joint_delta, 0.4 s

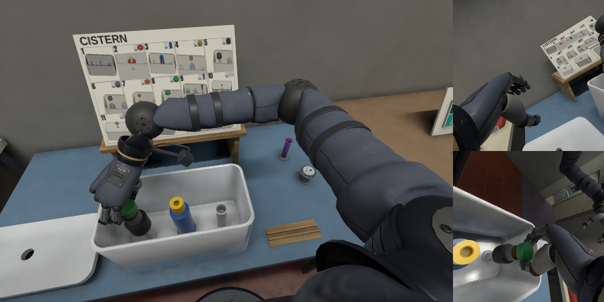R joints 80 21 -87 100 108 -57 -69, 414 86 220, 18 24 -95, -69 72 5, 38, tips 14 20 124, 24 74 125, 7 73 125, -10 43 56, -22 42 51. L joints -51 62 65 125 -70 39 161, 429 381 364, 47 -36 -81, -77 28 -57, 65, tips 15 -6 124, 21 -86 126, 4 -87 126, -13 -87 122, -27 -87 110. Torso joints 699. Base. Head -26 49. Camera 120 -34 667, 59 -28 -76, -44 -90 0

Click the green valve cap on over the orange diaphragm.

R490504495504486511496485t502522495i498489498m500490497r500500500l500500500 Lm500500500r500500500l500498499 B500500500 E501500
